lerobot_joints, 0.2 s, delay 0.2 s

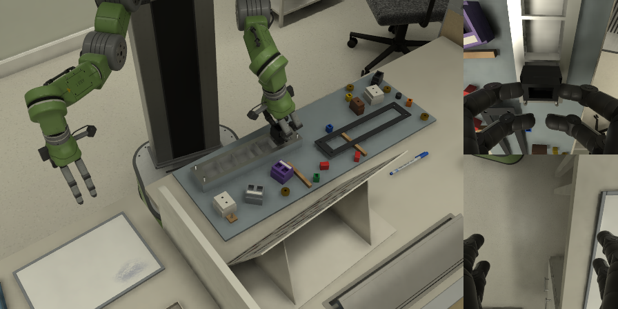R joints 35 -16 62 65 124 143 73, 407 -428 92, 0 0 -100, 97 25 0, 126, tips 18 -74 147, 18 74 147, -18 74 147, -18 -74 147. L joints -16 -22 67 61 45 -146 79, 442 149 82, -4 24 -97, -99 -15 0, 32, tips 18 24 131, 18 -24 132, -18 -13 129, -18 13 129. Torso joints 687. Base. Camera 1370 -361 1129, -63 24 -74, 37 93 -2
{"right_j1.pos": 35.3, "right_j2.pos": -15.8, "right_j3.pos": 61.7, "right_j4.pos": 64.9, "right_j5.pos": 123.7, "right_j6.pos": 143.4, "right_j7.pos": 73.5, "right_grip.pos": 100, "right_thumb_x.pos": 18.4, "right_thumb_y.pos": -73.8, "right_thumb_z.pos": 146.7, "right_index_x.pos": 18.4, "right_index_y.pos": 73.7, "right_index_z.pos": 146.7, "right_middle_x.pos": -18.4, "right_middle_y.pos": 73.7, "right_middle_z.pos": 146.7, "right_ring_x.pos": -18.4, "right_ring_y.pos": -73.7, "right_ring_z.pos": 146.7, "left_j1.pos": -16.2, "left_j2.pos": -22.1, "left_j3.pos": 67.5, "left_j4.pos": 61.1, "left_j5.pos": 44.8, "left_j6.pos": -145.8, "left_j7.pos": 79.1, "left_grip.pos": 25, "left_thumb_x.pos": 18.4, "left_thumb_y.pos": 23.7, "left_thumb_z.pos": 131.3, "left_index_x.pos": 18.4, "left_index_y.pos": -24.4, "left_index_z.pos": 131.6, "left_middle_x.pos": -18.4, "left_middle_y.pos": -13.3, "left_middle_z.pos": 128.6, "left_ring_x.pos": -18.4, "left_ring_y.pos": 13.3, "left_ring_z.pos": 128.6, "t1.pos": 686.5, "forward.pos": 0.0, "left.pos": 0.0, "turn_left.pos": 0.0}

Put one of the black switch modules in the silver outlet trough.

{"right_j1.pos": 35.3, "right_j2.pos": -15.8, "right_j3.pos": 61.7, "right_j4.pos": 64.9, "right_j5.pos": 123.7, "right_j6.pos": 143.4, "right_j7.pos": 73.5, "right_grip.pos": 100, "right_thumb_x.pos": 18.4, "right_thumb_y.pos": -73.8, "right_thumb_z.pos": 146.7, "right_index_x.pos": 18.4, "right_index_y.pos": 73.6, "right_index_z.pos": 146.7, "right_middle_x.pos": -18.4, "right_middle_y.pos": 73.6, "right_middle_z.pos": 146.7, "right_ring_x.pos": -18.4, "right_ring_y.pos": -73.6, "right_ring_z.pos": 146.7, "left_j1.pos": -17.0, "left_j2.pos": -21.5, "left_j3.pos": 65.8, "left_j4.pos": 61.2, "left_j5.pos": 42.7, "left_j6.pos": -144.4, "left_j7.pos": 78.6, "left_grip.pos": 14, "left_thumb_x.pos": 18.4, "left_thumb_y.pos": 19.6, "left_thumb_z.pos": 129.4, "left_index_x.pos": 18.4, "left_index_y.pos": -18.2, "left_index_z.pos": 129.6, "left_middle_x.pos": -18.4, "left_middle_y.pos": -15.8, "left_middle_z.pos": 129.7, "left_ring_x.pos": -18.4, "left_ring_y.pos": 16.7, "left_ring_z.pos": 130.2, "t1.pos": 686.5, "forward.pos": 0.0, "left.pos": -0.1, "turn_left.pos": 0.0}
